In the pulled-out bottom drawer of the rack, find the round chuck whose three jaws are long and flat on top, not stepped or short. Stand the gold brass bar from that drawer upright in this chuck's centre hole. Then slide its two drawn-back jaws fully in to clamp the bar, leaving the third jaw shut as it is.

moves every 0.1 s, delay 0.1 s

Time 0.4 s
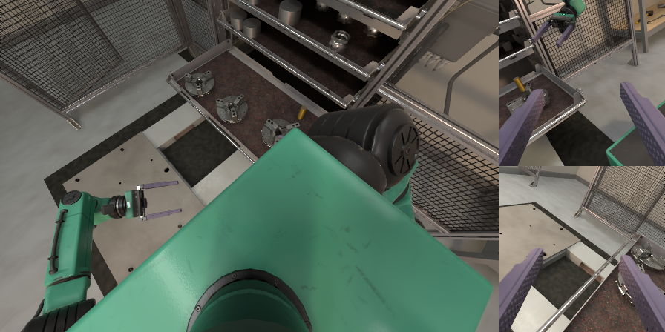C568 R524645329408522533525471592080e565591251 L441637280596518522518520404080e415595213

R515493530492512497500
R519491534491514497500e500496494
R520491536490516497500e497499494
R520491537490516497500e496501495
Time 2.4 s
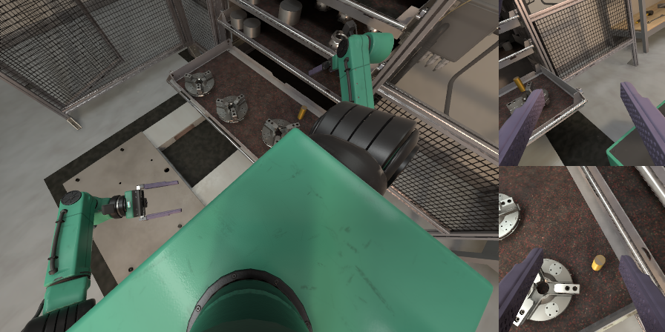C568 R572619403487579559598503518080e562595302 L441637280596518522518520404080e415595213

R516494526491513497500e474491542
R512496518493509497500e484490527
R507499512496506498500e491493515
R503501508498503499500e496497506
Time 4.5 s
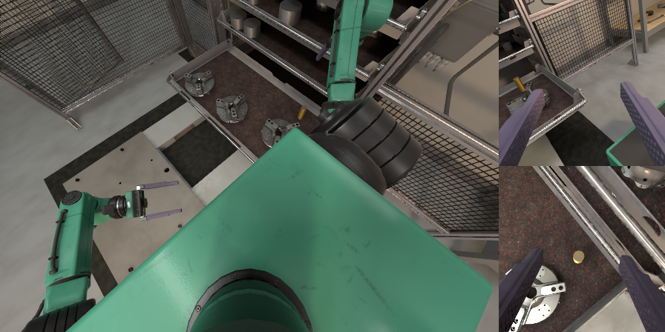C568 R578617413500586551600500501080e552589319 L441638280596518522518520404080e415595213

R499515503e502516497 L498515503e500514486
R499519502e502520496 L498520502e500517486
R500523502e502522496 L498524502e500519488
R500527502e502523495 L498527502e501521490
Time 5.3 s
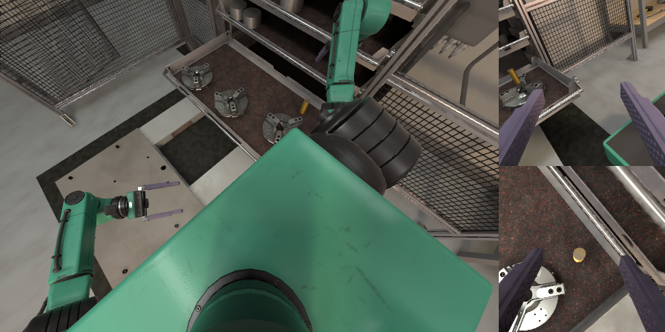C568 R579618413500586551600500501080e552591319 L441639280596518522518520404080e416596213

R500523502e502522496 L498523502e500520488
R500521502e502521496 L498522502e500520488
R500520502e503521497 L498521502e499519487
R500522502e503522497 L498523502e499520488
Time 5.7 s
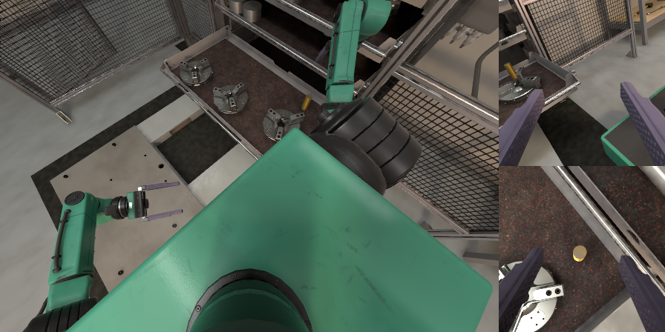C568 R579619412500586551600500501080e552590319 L441639280596518522518520404080e416595213

R500522503e502522497 L498523502e500520488
R499521503e502521497 L499521503e500520488
R500522502e502522497 L499523502e500519489
R500522502e502522496 L498523502e500519489
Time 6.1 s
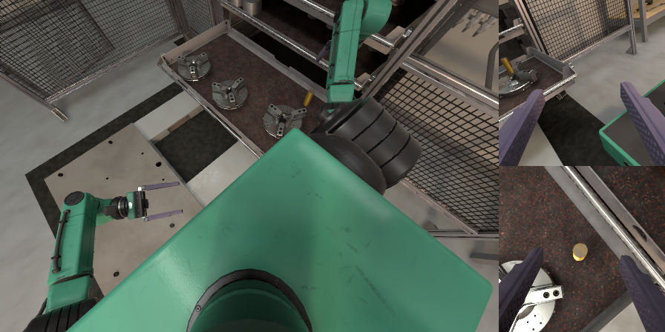C568 R579618413500586551600500501080e552591319 L441639280596518522518520404080e416596213

R500521502e502521497 L498521502e499519488
R500521502e502521497 L499522502e499519488
R500521502e502521497 L499522502e500520488
R500522502e502522497 L498521502e500520489
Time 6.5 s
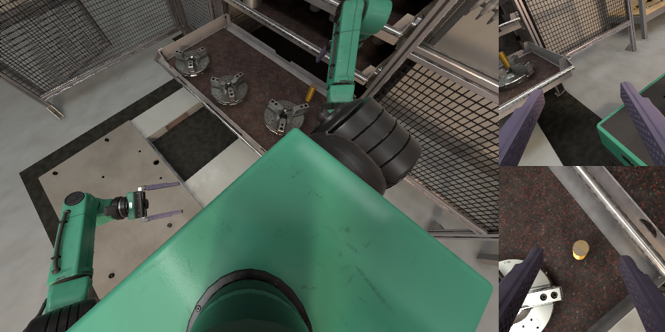C568 R579618412500586551600500501080e552591318 L441639280596518522518520404080e416597212

R500522502e502522497 L498522502e499520489
R499522502e502522497 L499523502e499520489
R499522502e502522497 L499523502e500520489
R500523502e502522497 L499523502e500520490
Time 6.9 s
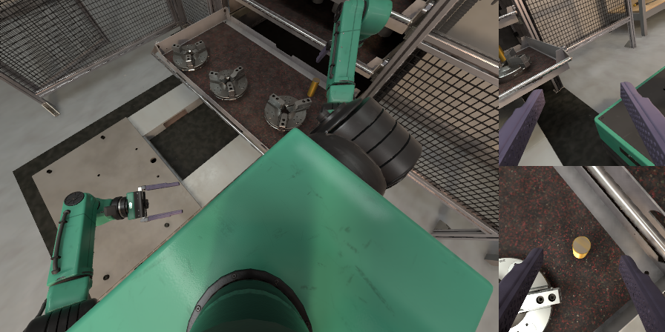C568 R579618412500586551600500501080e552590318 L441639280596518522518520404080e416595212

R500522502e502521497 L499522502e499520490
R500521502e502521497 L498522502e499519489
R500519502e502521498 L498520502e499519488
R500516502e503520499 L499516502e498519486
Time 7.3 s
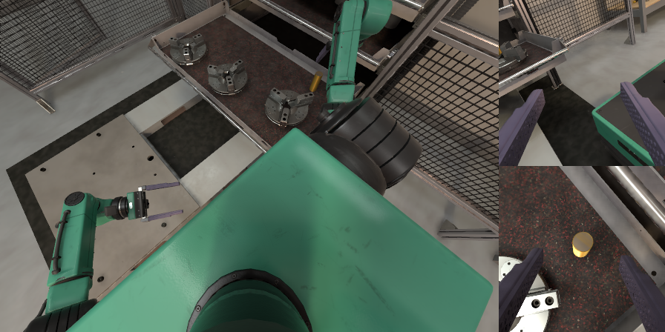C568 R579618412500586551600500501080e552590318 L441639280596518522518520404080e416595212

R500511502e503514498 L499512501e499513487
R500507501 Le499505490
hold
hold
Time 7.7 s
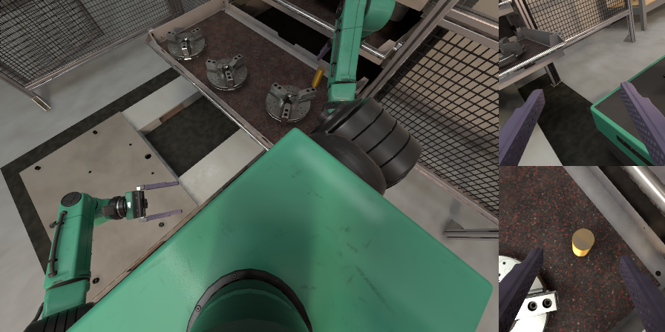C568 R579616412500586551600500501080e553589318 L441637279596518522518520404080e416595211

R499503502
hold
R500503502499501500484
R500508505
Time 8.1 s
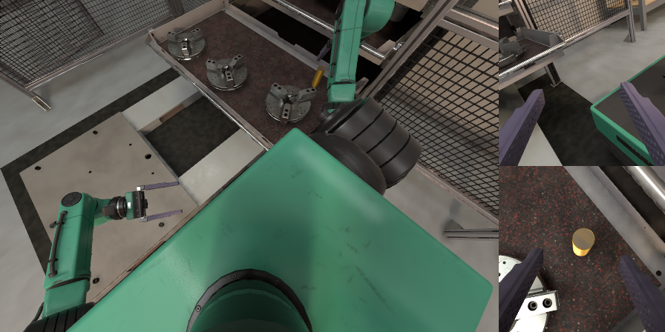C568 R579617412500586551600500501080e553589318 L441637279596518522518520404080e416595211

R500515508500500500500e493501503
R501523511e487501506
R501529514e486498509
R501530516e489494510
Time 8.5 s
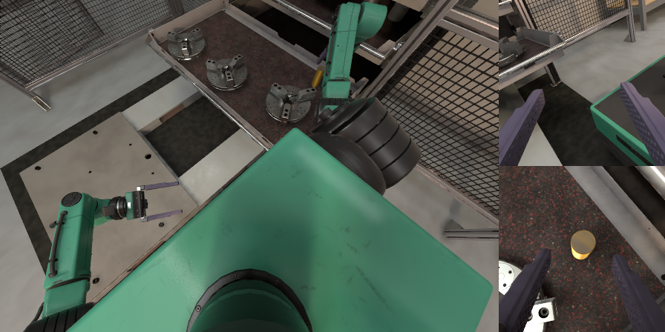C568 R579625416500586550600500500064e548588322 L441637279596518522518520404080e416595211

R500529516500501500490e495492509
R501524514
R501519512 L499503502
R500516511
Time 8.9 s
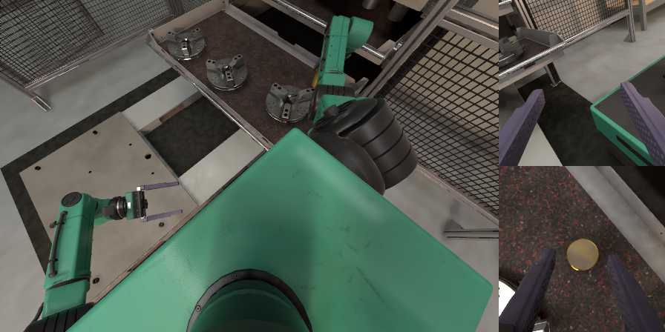C568 R580635421500586550600500500054e546583327 L441637279596518522518520404080e416595211

R500514511
R501510509
hold
hold
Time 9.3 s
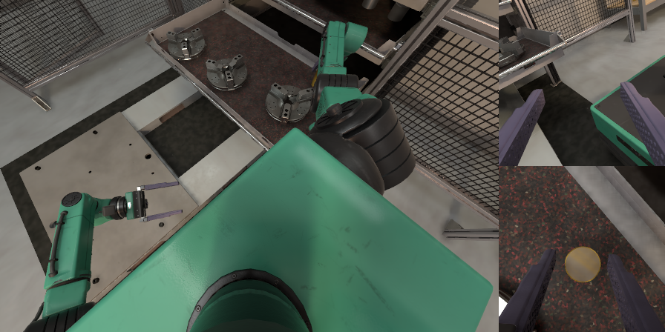C568 R580638423500586550600500499054e546579329 L441638279596518522518520404080e416595211

R500503503500500500460
R500504503500500500460
R501504503500500500460
R500504504500500500490
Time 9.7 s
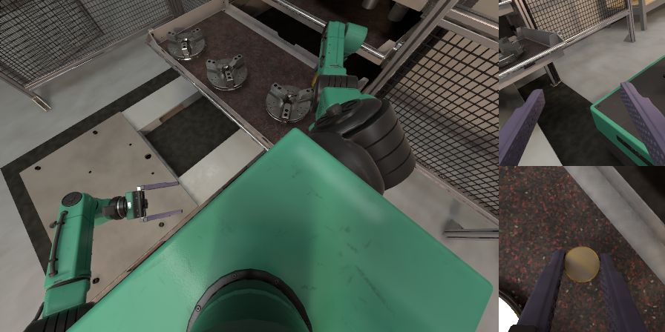C568 R580638423500586551600500499035e546580329 L441638279596518522518520404080e416595211

R500504504499500500490
R500504504499500500490
hold
hold
hold
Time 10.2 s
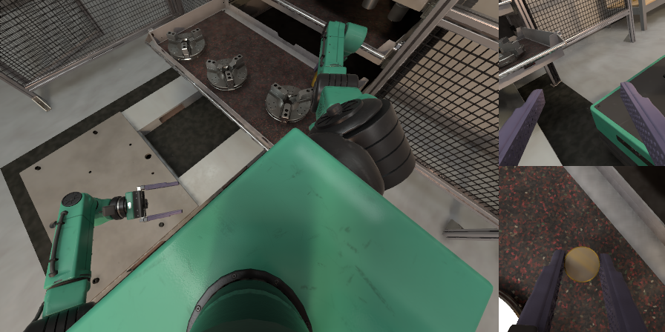C568 R580638423500586551600500499035e546579329 L441638280596518522518520404080e416595211

hold
R500493503500499500500
R500480502
R502462503501499499500
R498451500501498500500
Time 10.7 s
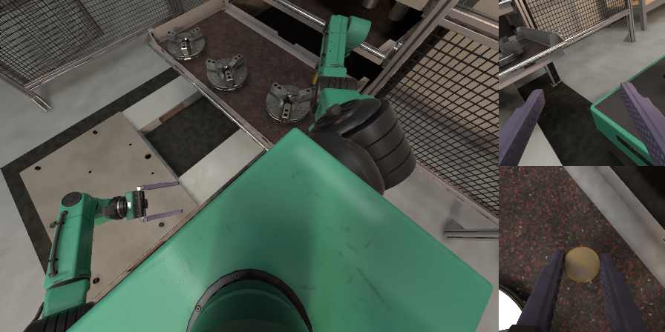C568 R579633422500587550600500501035e546580328 L441637279596518522518520404080e416595210

R487455492501497500500e490511495
R476467482501496500500e474521492
R468483473501496500500e468527486
R465495468500496500500e463526482
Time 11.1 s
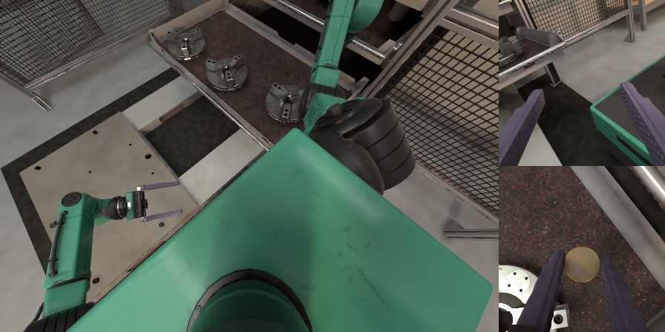C568 R569616414497586550600500506035e537588325 L441637279596518522518520404080e416595210

R464501466500496500500e462523479
R464502467500496500500e461518479
R468501471500496500500e467513480
R472501476e475510481
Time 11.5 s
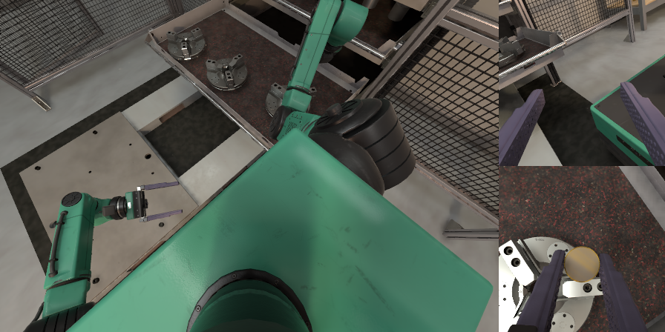C568 R555616401494586550599500512035e523595318 L441637279596518522518520404080e416595210

R475503479500499500500e473505483
R477504480500499500500e473503484
R481502484
R487501489
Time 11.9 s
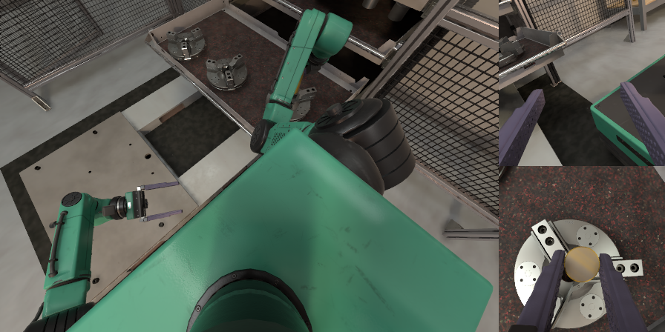C568 R545618391493586550599500514035e511598310 L442637279596518522518520404080e416595210

R493500495
hold
hold
hold
hold
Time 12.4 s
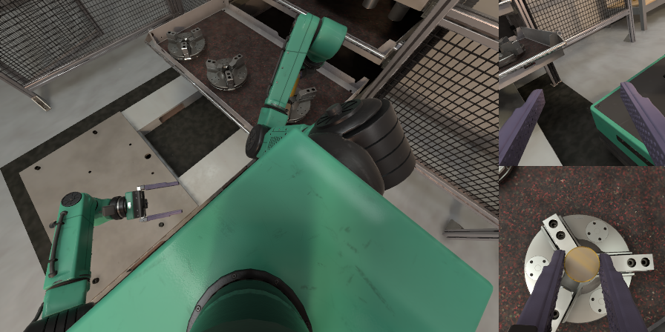C568 R542618389493586550599500514035e508599307 L442637279596518522518520404080e416595210

R501499500
R501498500
hold
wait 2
R501508501
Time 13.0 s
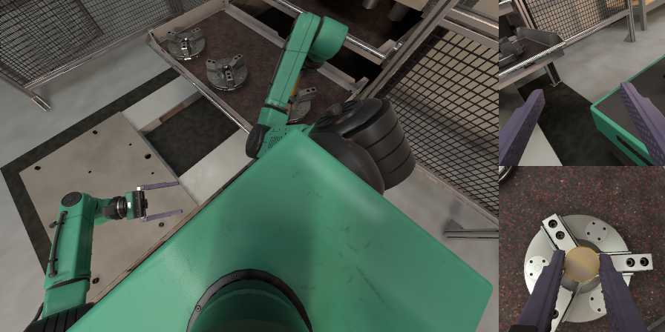C568 R542618389493586550599500514035e508599307 L442637279596518522518520404080e416595210

R501515501
R500518501
R499516502
R499513502
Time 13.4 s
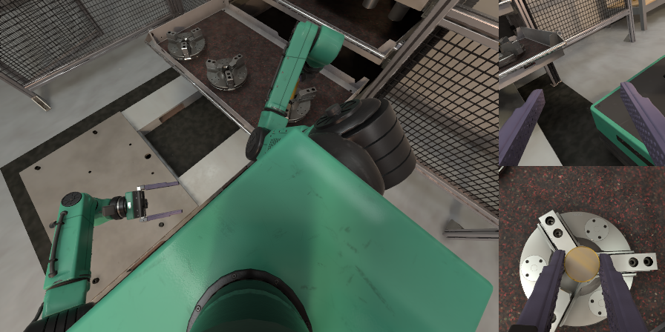C568 R542624389493586550599500514035e508600304 L442637279596518522518520404080e416595210

R499511501
R499509501
R500508501
R500509500
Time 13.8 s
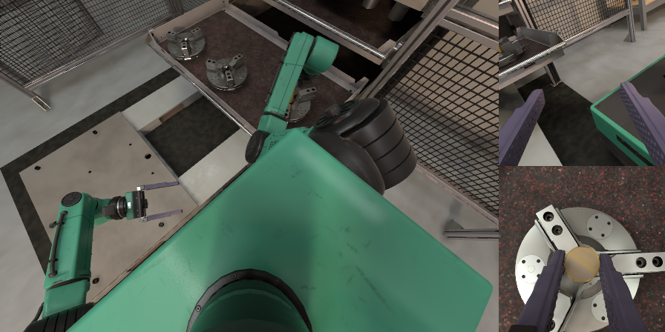C568 R542629390493586550599500514035e508601303 L442637279596518522518520404080e416595210

R500510500
R500512501
R500513501
R500513500
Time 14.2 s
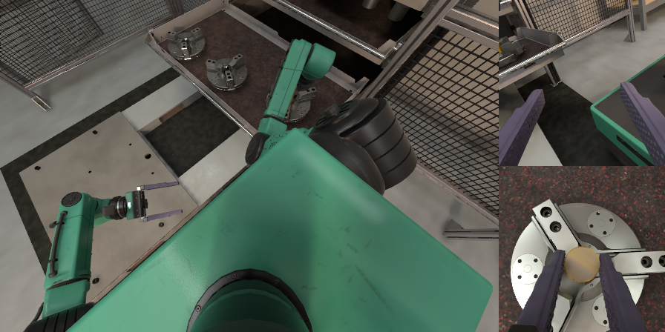C568 R542634390493586550599500514035e508602301 L442637279596518522518520404080e416595210

R500511500
R500507500
hold
hold
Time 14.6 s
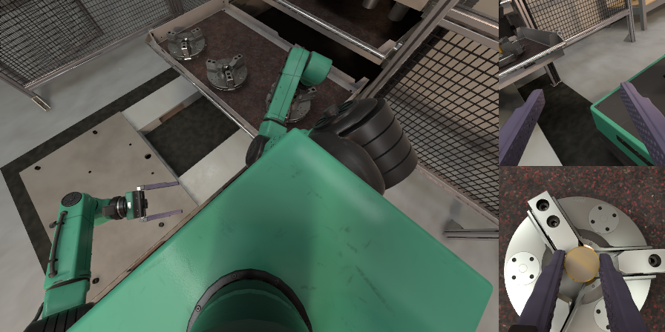C568 R542638390493586550599500514035e508602300 L442637279596518522518520404080e416595210

R499503501499500500515
hold
hold
R500503501
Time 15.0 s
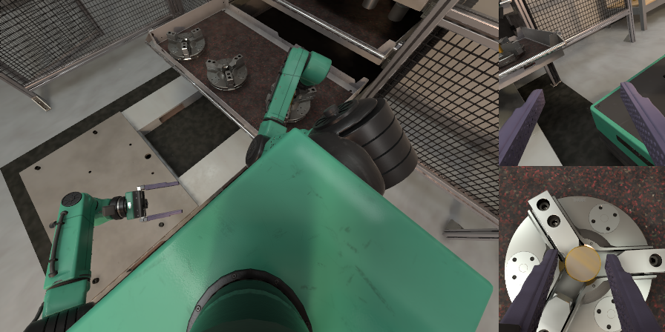C568 R542638390493586550599500514050e508602301 L442637280596518522518520404080e416595211

R500497501e503502498
R500487501
R507481504500501500500
R519480507500504500500
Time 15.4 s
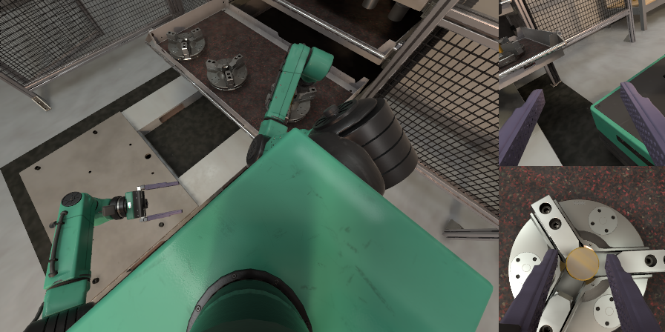C568 R542634390493586550599500514050e509602301 L442637280596518522518520404080e416595211

R532487510500507500460
R543498513499510500460
R548505515499511500460
R549508515500511500470e527496516
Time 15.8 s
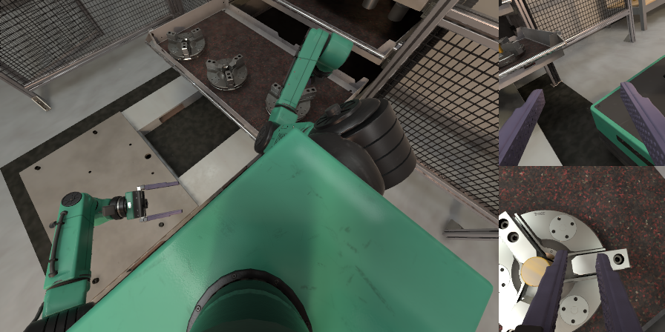C568 R561630395500587550600500500009e517599312 L442637280596518522518520404080e416595211

R543510513500510500500
R535512510500508499500
R522516507501505499500
R511520503501503499500
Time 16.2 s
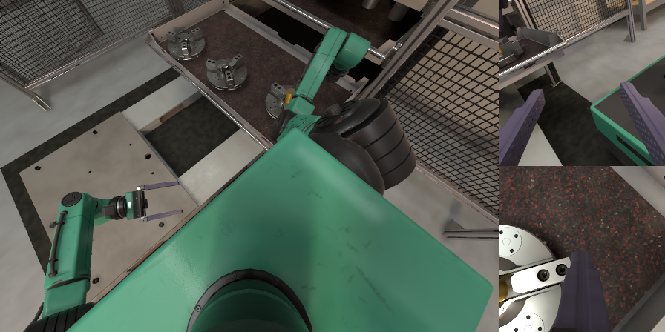C568 R576634399506587550599500488000e525597316 L441637279596518522518520404080e416595211

R503522501
R498522501
R495517500
R492510499
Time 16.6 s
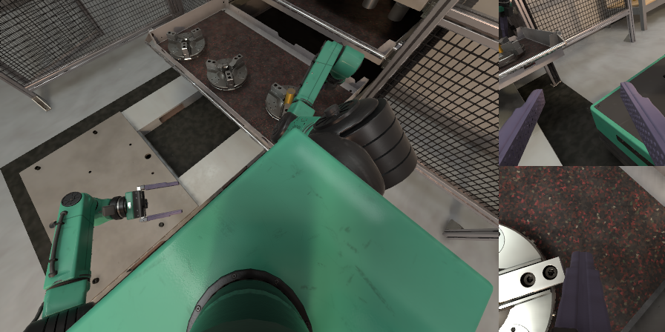C568 R576642399507586550599500487000e525599314 L441637279596518522518520404080e416595211

R490505498
R489503498
R486503497499500501500e488500497
R485503497e486498499
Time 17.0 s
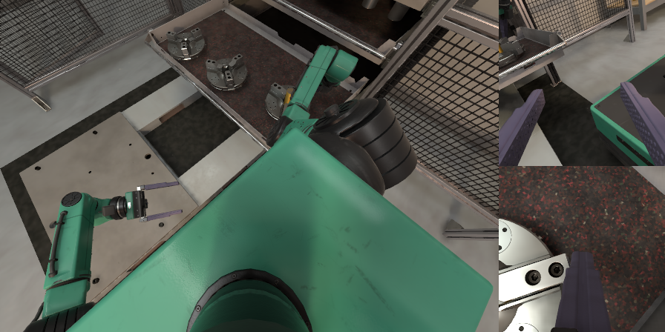C568 R572643398507586550599499486000e521599312 L441637279596518522518520404080e416595210

R486503497e488499498
R487503498
R489503499
hold
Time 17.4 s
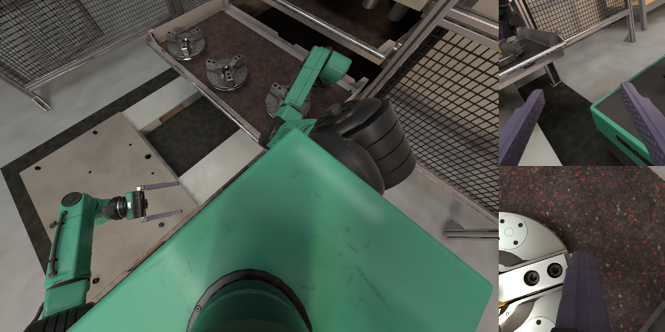C568 R568643396508586550599499486000e517599312 L441637279596518522518520404080e416595211

hold
R495502500
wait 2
Re493495504
Re483486512
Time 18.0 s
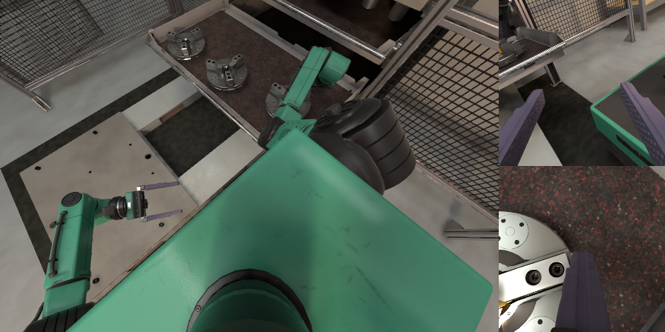C568 R568643396508586550599499486000e516599311 L441637279596518522518520404080e416595210

Re478478518
Re478474521
Re481471521
Re484468521
